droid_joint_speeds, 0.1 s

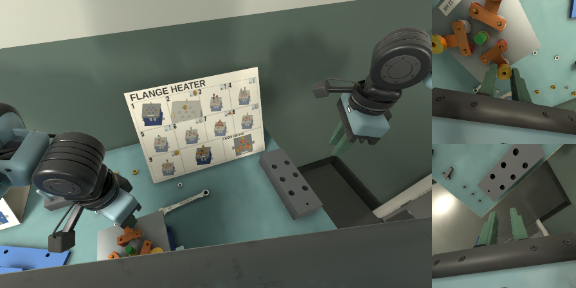R joints 118 68 -103 122 95 -88 -20, 379 -322 252, 0 -1 -100, 96 -29 0, 23. L joints 119 42 -120 136 84 -68 -123, 301 168 169, 0 -1 -100, 58 81 -1, 24. Torso joints 494. Base. Head -7 50. Camera 120 -10 614, 63 -8 -77, -12 -99 0

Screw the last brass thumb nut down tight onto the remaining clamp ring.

[0.00, 0.01, 0.00, 0.00, 0.00, 0.00, -0.01, 0.79, 0.01, -0.09, 0.00, -0.02, 0.01, -0.05, -0.04, 1.00, 0.000, 0.000, 0.000, 0.00, 0.00, 0.00]
